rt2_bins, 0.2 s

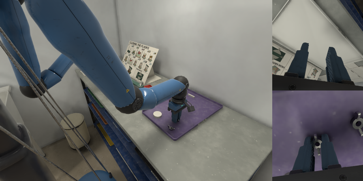R 541 -217 18, 0 0 -100, -100 9 0, 17. L 398 331 190, 39 14 -91, -44 89 -6, 35. Base. Camera -2 -529 580, 56 65 -52, 73 -68 -6

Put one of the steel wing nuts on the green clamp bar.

0 128 128 128 128 128 128 255 128 128 128 128 128 128 161 128 128 128
